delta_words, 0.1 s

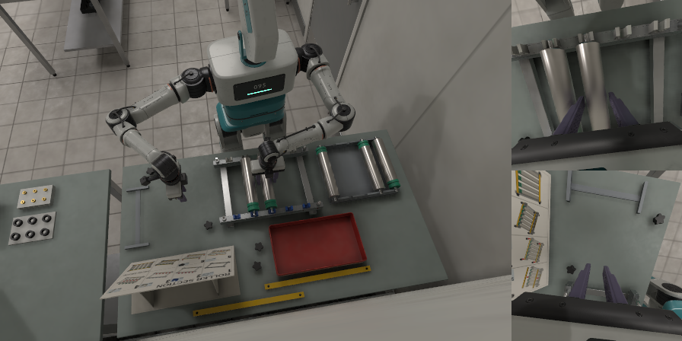R -295 1109 431, 0 100 1, -16 -1 99, 30. L 37 1200 530, 0 100 0, 99 0 16, 58. Base. Camera 2127, -1 90 43, 100 1 0

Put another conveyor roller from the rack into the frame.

R right 0 L right 23 up 28 away 5 tipaway 0 B500500500
